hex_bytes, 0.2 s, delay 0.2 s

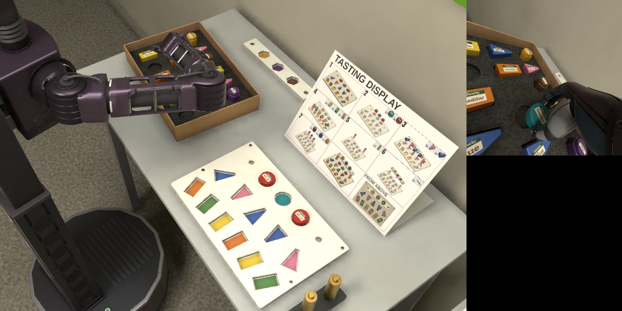R -124 1040 1163, 0 100 0, 53 0 85, 38, tips 13 14 104, 20 65 105, 5 65 105, -8 34 50, -18 33 45. Base. Camera 1119, 0 78 62, 100 0 0

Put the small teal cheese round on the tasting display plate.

5D66E77E57F88007EDB5D8008008008008008008008008008018057EF7FE80D7F9800800800
